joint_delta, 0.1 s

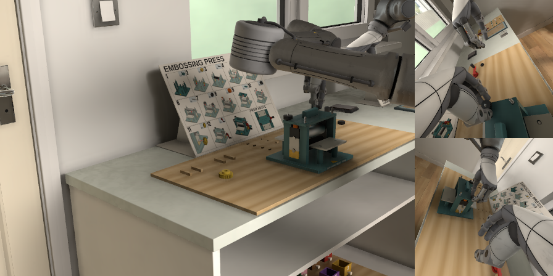R joints 88 87 -74 122 112 -51 -7, 566 -253 957, 0 0 -100, 50 86 0, 28, tips 15 29 134, 26 73 135, 7 73 135, -11 43 71. L joints 93 46 -78 114 86 -50 21, 586 -49 913, 0 2 -100, -35 94 2, 16, tips 16 -34 134, 25 -67 135, 7 -66 135, -11 -45 61. Torso joints 555. Base. Camera -283 1229 1281, 69 -67 -29, -70 -71 -3

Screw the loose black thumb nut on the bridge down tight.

R499499500498500500499501t500500500i500500500m500500500r500500499 L463462585392715421113485t500488496i499505499m500504499r500500500 B500500500
